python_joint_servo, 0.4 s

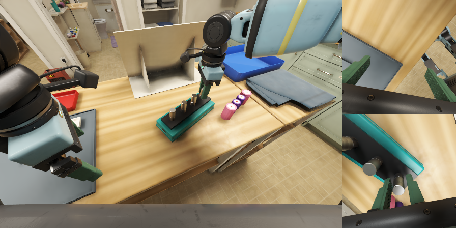R joints 148 22 -117 85 116 -78 140, 568 -127 87, -1 0 -100, 100 7 -1, 29. L joints 152 51 -90 140 -60 90 41, 307 184 146, 0 0 -100, -75 -66 0, 110. Torso joints 330. Base. Head 0 51. Camera 215 0 385, 63 0 -77, 0 -100 0
right.servo_j([2.590, 0.392, -2.041, 1.479, 2.032, -1.357, 2.439])
right.gripper.move(0.029)
left.servo_j([2.654, 0.886, -1.571, 2.448, -1.047, 1.578, 0.717])
left.gripper.move(0.110)
torso.move(0.330)
base.move(0.000, 0.000, 0.000)
head.move(0.000, 0.885)

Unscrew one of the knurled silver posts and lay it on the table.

right.servo_j([2.589, 0.392, -2.040, 1.479, 2.031, -1.357, 2.440])
right.gripper.move(0.016)
